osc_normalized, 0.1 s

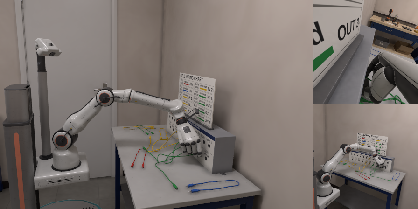R 748 -374 47, 33 1 -95, -19 -98 -8, 0, tips 21 50 154, 26 80 157, 9 64 89, -14 62 79, -31 60 72. Base. Camera 77 -1394 573, 37 91 -20, 93 -37 4

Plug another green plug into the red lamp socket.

[-0.029, 0.008, 0.004, 0.000, -0.011, 0.037, 0.86, 0.011, -0.006, 0.000, 0.000, 0.024, 0.000, 0.000, -0.006, 0.037, 0.000, -0.013, 0.031, 0.006, -0.006, 0.025, 0.000, 0.000, 0.000]
